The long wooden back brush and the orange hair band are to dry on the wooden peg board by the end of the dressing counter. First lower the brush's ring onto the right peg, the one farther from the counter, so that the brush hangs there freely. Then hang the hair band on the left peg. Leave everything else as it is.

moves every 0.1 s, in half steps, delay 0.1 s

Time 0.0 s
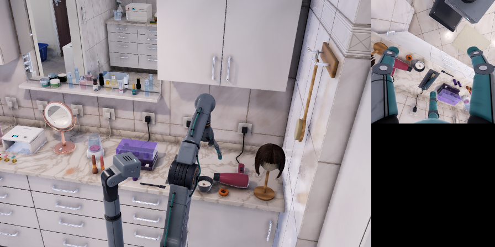C529 R521719567501600500402501519142t500418647i571541647m429541647e500700506

hold
R501496498
R501488498e500490500
R500476500e500476500
R500462500e500462500
R500450500e500452503
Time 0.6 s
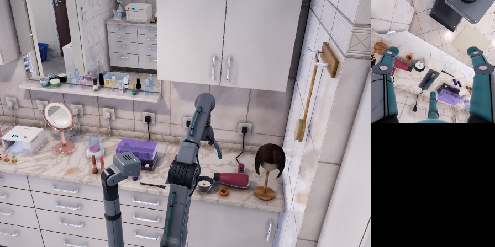C529 R521717567501600500402501519142t500418647i571541647m429541647e500699506

R500438500e501448506
R500430500e502444504
R502430501e502442501
R503432500e500440500
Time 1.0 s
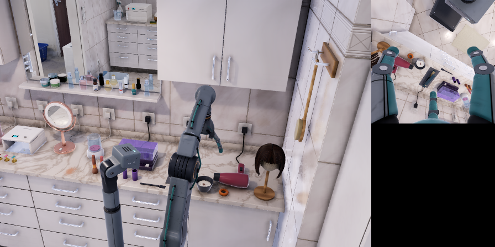C529 R521708567501600500402501519142t500418647i571541647m429541647e501691506

R503434500e500440500
R500436500e500440500
R500434500e500440500
R500436500e500440500
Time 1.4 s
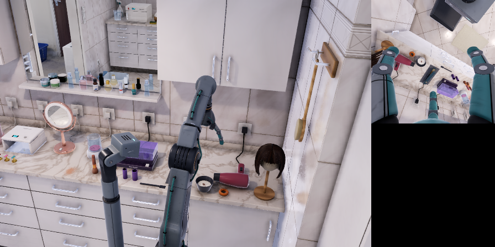C529 R521698567501600501402501519142t500418647i571541647m429541647e501681506

R500436500e500440500
R500438500e500440500
R500436500e500440500
R501434498e500440500
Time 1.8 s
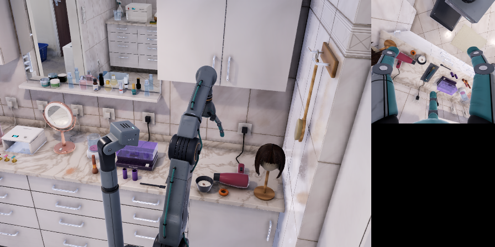C529 R521688567501600501402501519142t500418647i571541647m429541647e501671506

R501434498e501440498
R501434498e501440498
R502436501e500440500
R502438501e500440500
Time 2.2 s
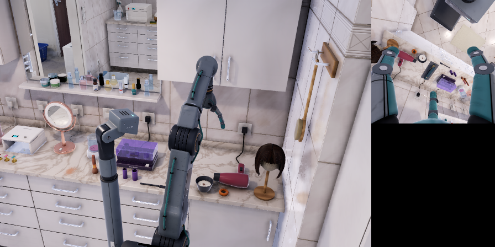C529 R521678567501600501402501519142t500418647i571541647m429541647e501661506

R502442501e502440501
R500450500e498438496
R500460500e497450493
R501474498
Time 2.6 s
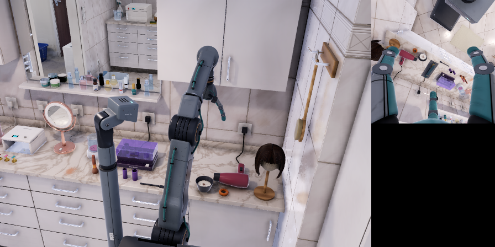C529 R521669568501600500402501519142t500418647i571541647m429541647e501651506

hold
hold
hold
hold
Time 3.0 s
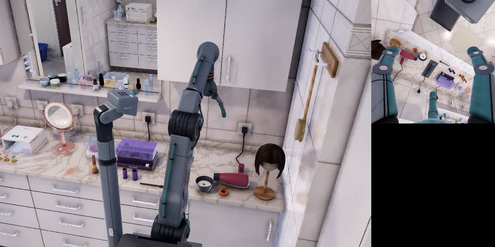C529 R521666568501600500402501519142t500418647i571541647m429541647e500647506

R518488496508508489500
R537478493517518480500
R554468490524524470500
R560464489528528468500
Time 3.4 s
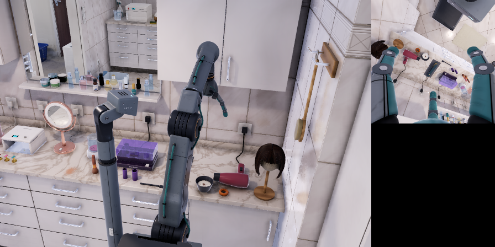C529 R523665567505600503403505522142t500418647i571541647m429541647e500646504

R562464493527528466500
R561464495527528466500
R559464493527528466500
R559464493527528466500
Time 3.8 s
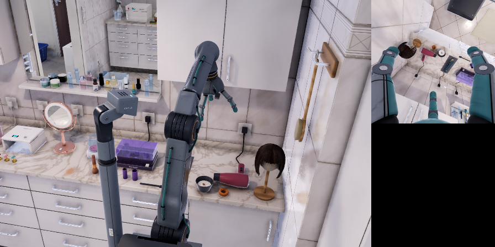C529 R533659566524596515409517538142t500418647i571541647m429541647e498644496

R559466493527528466500
R561466495527528466500
R561464495527528466500
R564464494527528466500
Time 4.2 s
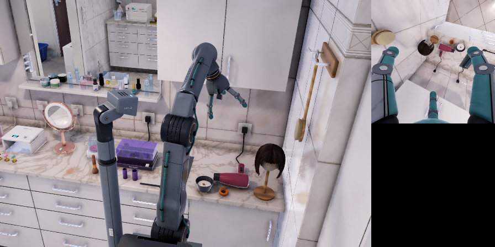C529 R544654565545586523421526555142t500418647i571541647m429541647e495642489

R562466493527528466500
R564466494527528466500
R562468493527528466500
R564468494527528466500
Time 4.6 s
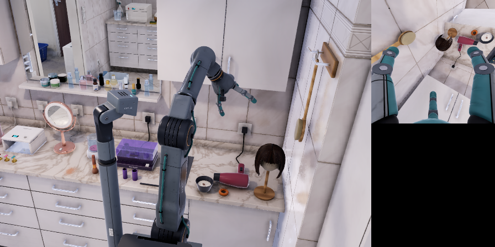C529 R554648564563573527436530571142t500418647i571541647m429541647e493642483

R564468494527528466500
R562468496526528464500
R561470497526528464500
R560468499526526464500
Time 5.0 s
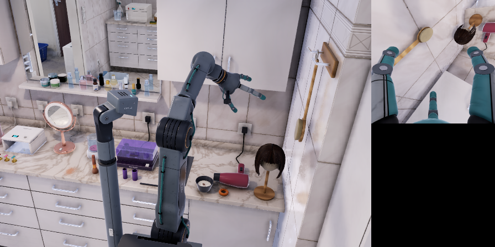C529 R565643563580555525454529584142t500418647i571541647m429541647e492641481

R561468497527526466500
R562468496527528466500
R562470496527528466500
R562468496527528466500
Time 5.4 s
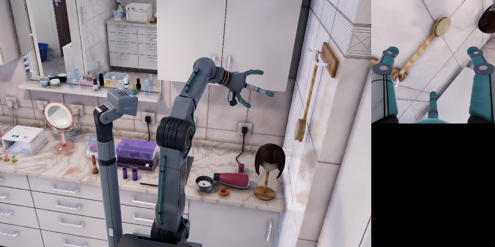C529 R574638563590538520470524592142t500418647i571541647m429541647e493641482

R562468496527528466500
R561468495526528464500
R557470497523526468500
R551474498521522471500
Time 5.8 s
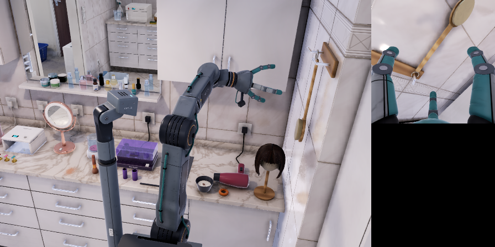C529 R585632562598516507491512599142t500418647i571541647m429541647e495642487

R540478499518518476500
R530484500513514482500
R520490500
hold
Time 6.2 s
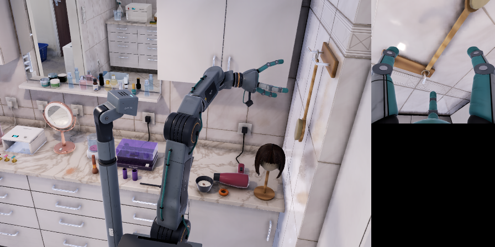C529 R592628561600502497503502600142t500418647i571541647m429541647e498643493

R504496498502502497500
hold
hold
hold
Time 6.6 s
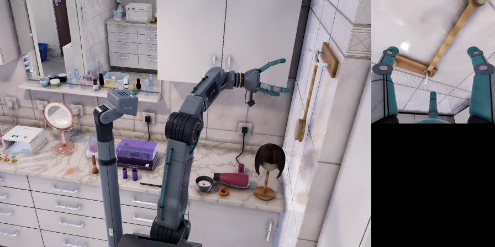C529 R594627561600499495505500600142t500418647i571541647m429541647e499644494

R519500508500504500500t500505500i496498500m504498500
R540502517500508500500t500511500i491495500m509495500
R571506532499514502500t500512500i490494500m510494500
R591508541500518500500t500510500i491495500m509495500
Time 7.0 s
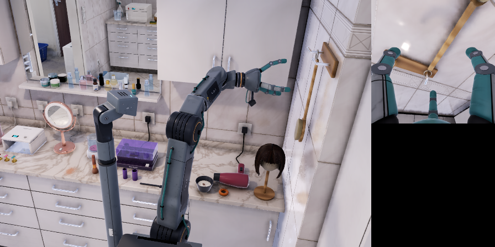C529 R596627562600499494506500600137t500423647i566538647m434538647e501644496

R604508541500518500500t500507500i491495500m509495500
R605508536500516500500t500505500i491495500m509495500
R598504522500512500500t500505500i491495500m509495500
R587502509t500506500i491495500m509495500
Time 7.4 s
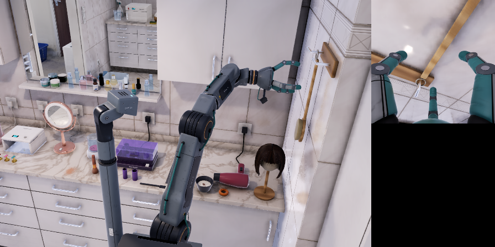C529 R611628568599500484516500599112t500435647i555532647m445532647e512652513

R566502501t500507500i491494500m509494500
R547500497t500508500i490494500m509494500
R530498497t500508500i490494500m510494500
R520496497t500508500i490494500m510494500
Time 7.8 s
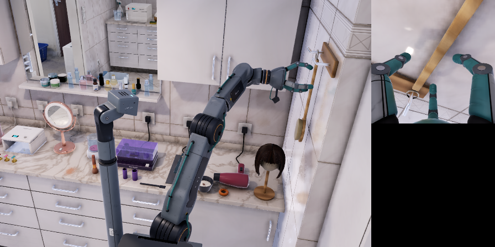C529 R622629569598500481519500598093t500442647i546526647m454526647e521659521

Rt500508500i495498500m505497500
R506498499t500508500i495497500m505498500
Rt500511500m504498500
Rt500502499i495497499m505497499
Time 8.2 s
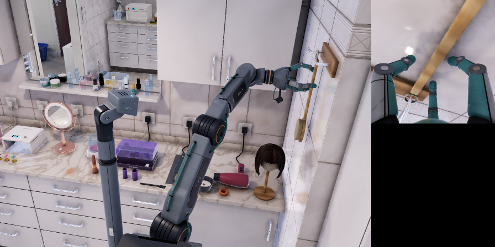C529 R626629569598500481519500598071t500453647i536521647m464520647e523660521

Rt500506498i488493497m512493497
Rt500510500i491495500m509495500
R498498499t500511500i490495500m510495500
Rt500511501i492495501m508495501
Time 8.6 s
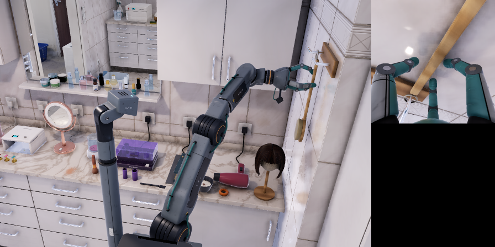C529 R626629569598500481519500598054t500459646i528516646m472516646e523660522

Rt500512500i491495500m509495500
Rt500512500i496498500m504498500
Rt500503500
Rt500504498i493496497m507495497
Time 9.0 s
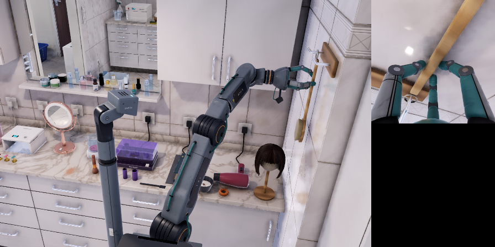C529 R626629569598500481519500598028t500475647i518511647m482511647e523660522

Rt500508496i487491493m513491493
Rt500512494i485489491m515490491
Ri490492494m510492494
Rt500515493i495492497m505492497
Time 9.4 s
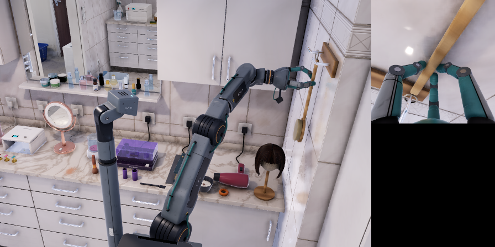C529 R626629569598500481519500598017t500476646i510509643m490509643e523660522

Ri498492499m501492499
Ri499491499m501491499
Rt500514495i499490498m501490498
hold
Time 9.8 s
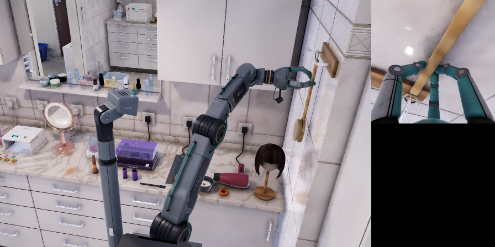C529 R626629569598500481519500598016t500476646i508508643m492508643e523660522

hold
Ri500490497m500490497
R500498497
Rt500516493i501490498m499490498
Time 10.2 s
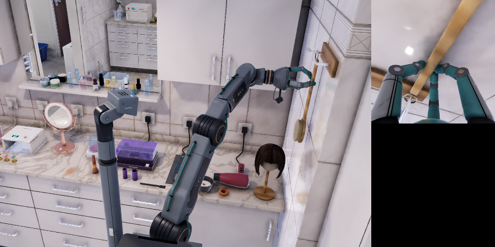C529 R626629569598500481519500598015t500474647i508507643m492507643e523660522

hold
Rm497490499
hold
hold
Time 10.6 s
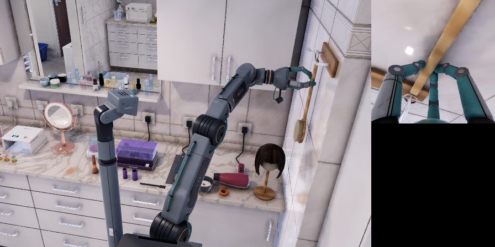C529 R626629569598500481519500598015t500474647i509506643m492507643e523660521

R490488500
R482482502
R472478504t500517492i502490498
R465480507t500515494i492494495m508494495
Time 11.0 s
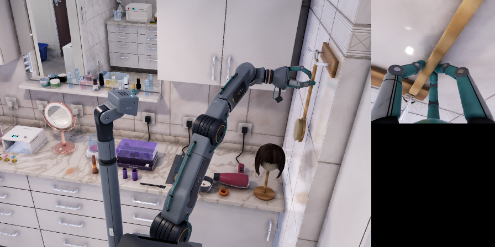C529 R625628569598500481519500598016t500474647i509506643m491506643e523660522

R464478506
R465476504
R462474502
R456476496i495492495m505492495
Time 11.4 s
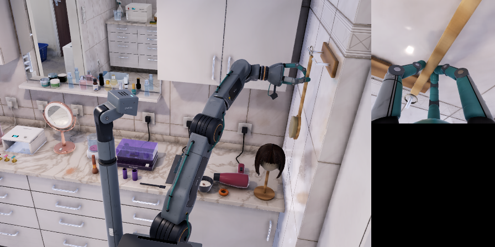C529 R619625570598500481519500598014t500475647i507507643m493508643e520660522

R453478476
R454482452
R458486422
R462490399i496492496m504491496
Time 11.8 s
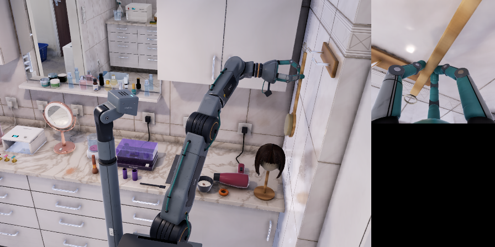C529 R612621568598500481519500598014t500475647i507507642m493507642e515656518

R468496383
R473500377
R479502389
R485502408
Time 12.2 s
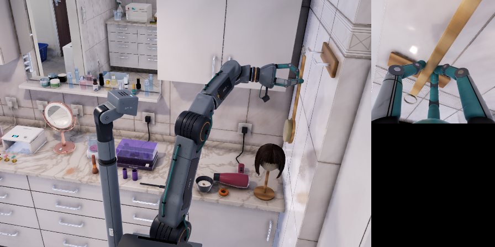C529 R607620551598499481519500598014t500475647i507507642m493507642e506646499

R493502435
R499502457
R502500477
R501500488500502500500t500515494i497492497m503491497
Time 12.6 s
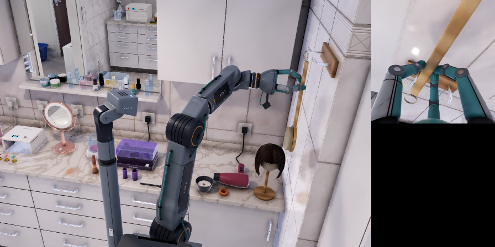C529 R605621539598500481519500598014t500475647i507507642m493507642e500643488

hold
hold
R500498500
hold
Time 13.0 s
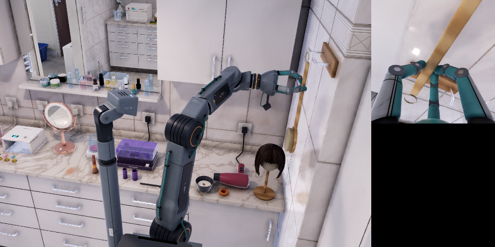C529 R605621537598500481519500598014t500475647i507507643m493507643e500643488

R503500500
R514504498500500503500
R526510494500500507500i497491497m502490496
R535516493
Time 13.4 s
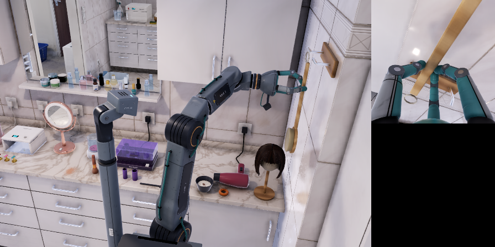C529 R605621537598500481519500598014t500475647i507507643m493507643e500643488

R535520493
R533522492
R535522493
R536518491
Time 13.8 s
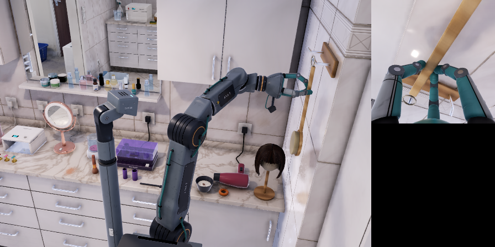C529 R611624536598503481519500598014t500474647i507507643m493507642e502643489

R536514494
R529514494
R522512496i499491497m502490497
R512510497
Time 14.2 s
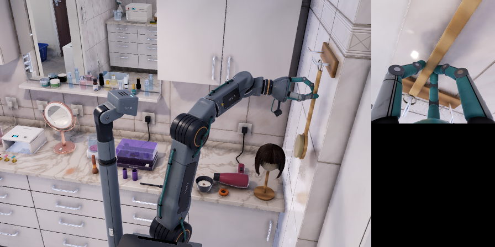C529 R617627535598503481519500598014t500474647i507507643m493507642e504644490

hold
hold
hold
hold
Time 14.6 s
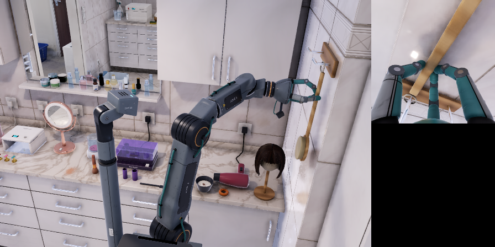C529 R618629535598503481519500598014t500474647i507506643m493507643e505644490

Rt500508497i499496499m501496499
Rt500501500i499500500m500500501
Rt500498500i502501500m498501500
Rt500496500i504502500m496502500
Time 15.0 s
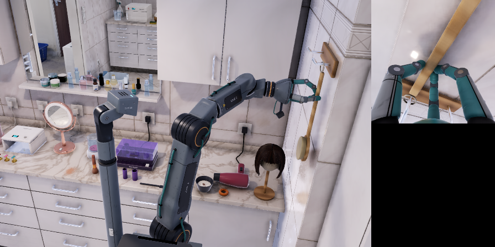C529 R619629535598503481519500598015t500473647i507507643m493507643e505644490

Rt500490499i516507501m485507501
Rt500478499i528514503m471514503
Rt500485499m475512503
Rt500495500i516508502
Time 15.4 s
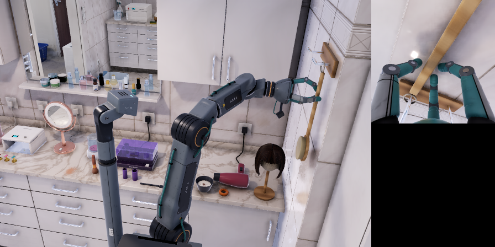C529 R618629535598503481519500598042t500462647i520513645m480513645e505644490

Ri507503501
Rt500503500
hold
Ri501500500
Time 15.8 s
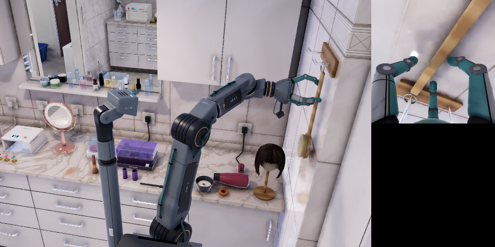C529 R618629535598503481519500598068t500456647i536521647m464521646e505644490

Rm499500500
hold
hold
hold
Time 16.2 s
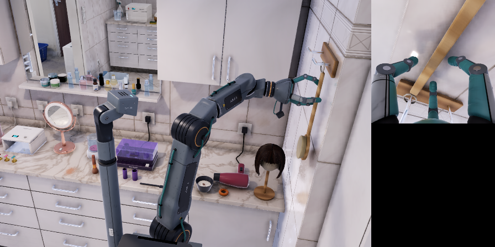C529 R618629535598503481519500598069t500457647i537521647m463521646e505644490

hold
R500500503
hold
hold
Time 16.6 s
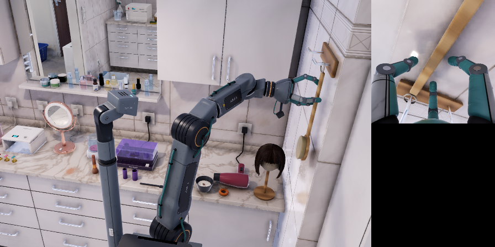C529 R618629535598503481519500598069t500457647i537521647m463521646e505644490

hold
hold
hold
hold
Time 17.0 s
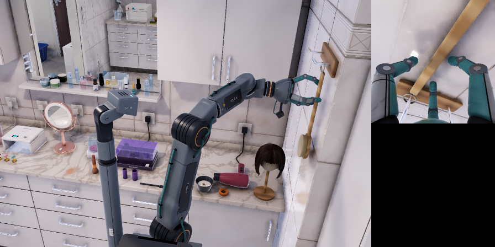C529 R619629535598503481519500598069t500457647i537521647m463521646e505644490

hold
hold
hold
hold
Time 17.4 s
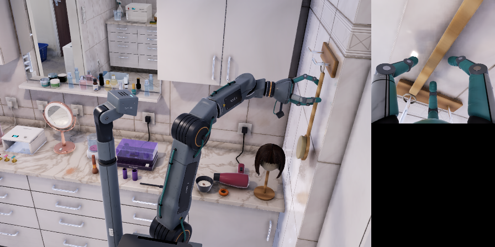C529 R619629535598503481519500598069t500457647i537521647m463521646e505644490

R480500503t500498500i502501500m498501500
R460504508t500496500i504502500m496502500
R435514515492496501500t500496500
R423526521484490505500t500497500i503502500m497502500
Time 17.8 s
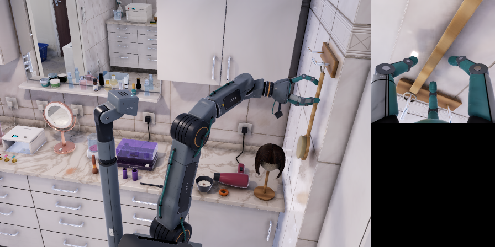C529 R616629536598503481519501598072t500455647i538522647m462522646e504643490

R427540526471484509500t500498500
R438548527465480511500
R454554529459476512500i501501500
R464558529459474512500
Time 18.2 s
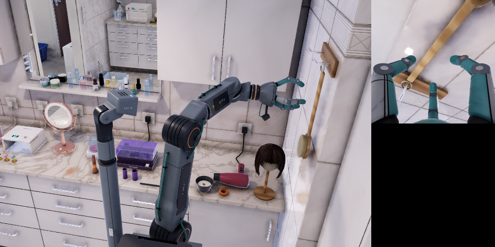C529 R605634539599504487512514598078t500452647i541523647m459524646e497642484

R472560529459474512500
R475562531459474512500
R477564532457472511500
R478566531459472509500
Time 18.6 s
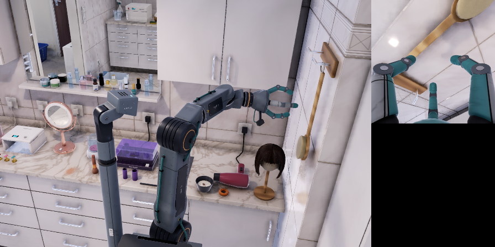C529 R600643544600508498499534594079t500452647i541524647m459524646e493641479

R478566531459470509500
R479566532459470509500m499500500
R478568534460470508500
R478568534460468508500
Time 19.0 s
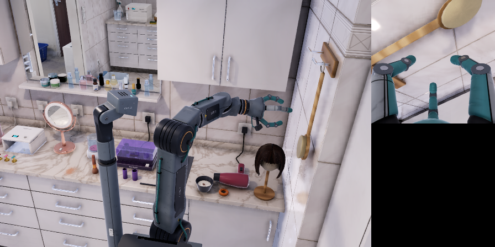C529 R596655550598515513481556581079t500452647i541524647m459524646e491641476

R477570535461468506500
R477570535461468506500
R475570534461466506500
R475572534461466506500
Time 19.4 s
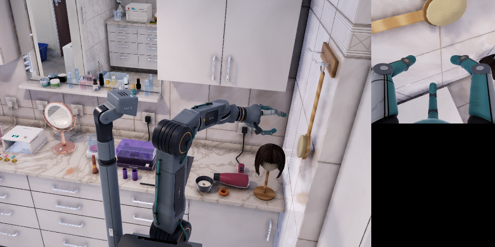C529 R592666556594523525467571562080t500452647i541524647m458524646e491641475

R474574533462464505500
R475576534462464505500
R474578536465464504500
R474576536465462504500t500499500i501500500m499501501
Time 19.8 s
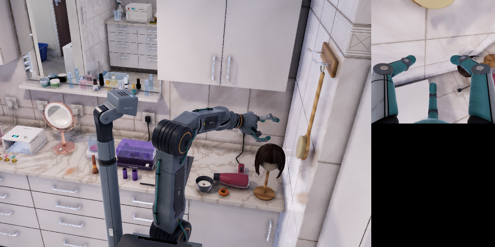C529 R588678562588532537455581537080t500452647i541524647m458524646e491641475

R473578537466462503500
R474580536466460503500
R473582537468460504500
R475586538468458504500
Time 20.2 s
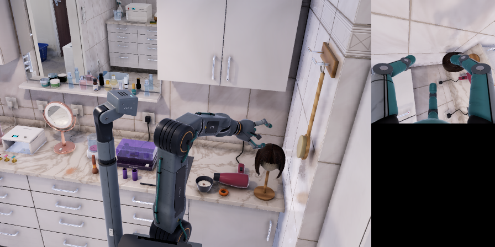C529 R583691568578541547449585511081t500451647i542524647m457525647e492641477

R476586540470458503500
R479588539472458502500
R479590539473456503500
R477592542473456503500
